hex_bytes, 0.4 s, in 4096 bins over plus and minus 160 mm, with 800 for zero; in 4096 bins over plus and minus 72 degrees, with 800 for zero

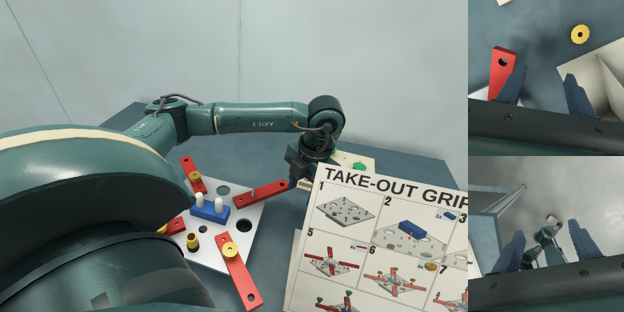R 485 356 -226, 0 100 0, -5 0 -100, 60. L 163 422 366, -1 100 0, 51 0 -86, 52. Base. Head 50 40. Camera 523, 0 64 77, 100 0 0

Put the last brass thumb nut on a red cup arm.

8008008008008008007389FFA609CA7FB80A51C864800800800800800
